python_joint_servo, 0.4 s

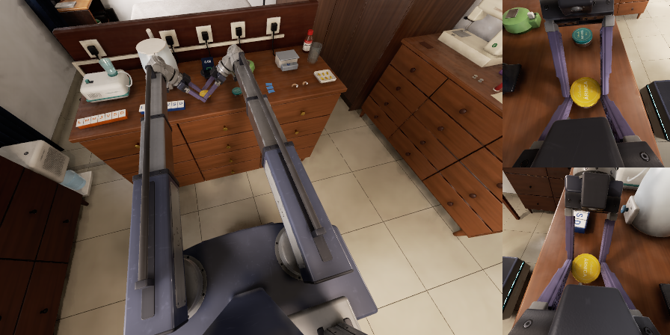R joints 0 198 218 46 -90 -90, 870 -1 40, 1 72 -70, 100 -1 0, 56. L joints 0 194 223 40 -90 -90, 869 17 24, 0 -64 -77, -100 -1 0, 54. Torso joints 518. Camera 27 -17 652, 49 -13 -86, -26 -97 0
right.servo_j([0.002, 0.198, 0.218, 0.800, -1.563, -1.571])
right.gripper.move(0.056)
left.servo_j([0.000, 0.194, 0.223, 0.698, -1.566, -1.562])
left.gripper.move(0.054)
torso.move(0.518)

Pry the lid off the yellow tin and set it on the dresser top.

right.servo_j([0.016, 0.199, 0.218, 0.856, -1.577, -1.577])
right.gripper.move(0.046)
left.servo_j([-0.001, 0.194, 0.223, 0.697, -1.566, -1.561])
left.gripper.move(0.044)
